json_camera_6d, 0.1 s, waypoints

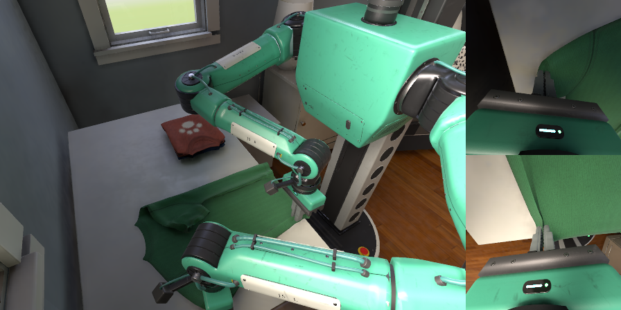R 175 164 732, 1 75 66, -47 -58 67, 4. L -35 309 569, 1 74 67, -27 -64 72, 2. Base. Camera 628, 0 -74 -67
{"right": {"position": [0.175, 0.164, 0.732], "rotation": [-0.883, 0.319, -0.345, -0.470, -0.578, 0.667], "gripper": 0.004}, "left": {"position": [-0.035, 0.309, 0.569], "rotation": [-0.964, 0.188, -0.189, -0.267, -0.645, 0.716], "gripper": 0.002}, "base": [0.000, 0.000, 0.000]}

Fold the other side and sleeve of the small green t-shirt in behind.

{"right": {"position": [0.175, 0.160, 0.730], "rotation": [-0.883, 0.319, -0.345, -0.469, -0.555, 0.687], "gripper": 0.003}, "left": {"position": [-0.035, 0.296, 0.561], "rotation": [-0.961, 0.196, -0.196, -0.277, -0.629, 0.726], "gripper": 0.004}, "base": [0.000, 0.000, 0.000]}
